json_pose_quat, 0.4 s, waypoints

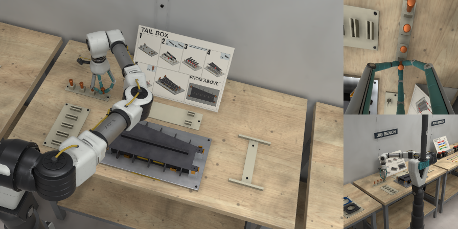R 642 -62 48, 0 0 -100, 93 -37 0, 10, tips 0 -11 200, 10 6 200, -10 6 200. Base. Camera -379 -578 1446, 57 11 -81, 27 -96 6
{"arm": {"position": [0.642, -0.062, 0.048], "rotation": [0.001, 0.827, 0.562, 0.000], "gripper": 0.010, "thumb": [0.000, -0.011, 0.200], "index": [0.010, 0.006, 0.200], "middle": [-0.010, 0.006, 0.200]}, "base": [0.000, 0.000, 0.000]}

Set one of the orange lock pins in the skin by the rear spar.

{"arm": {"position": [0.630, -0.075, 0.133], "rotation": [0.002, 0.827, 0.562, 0.001], "gripper": 0.000, "thumb": [0.000, -0.006, 0.198], "index": [0.002, 0.002, 0.197], "middle": [-0.003, 0.002, 0.198]}}
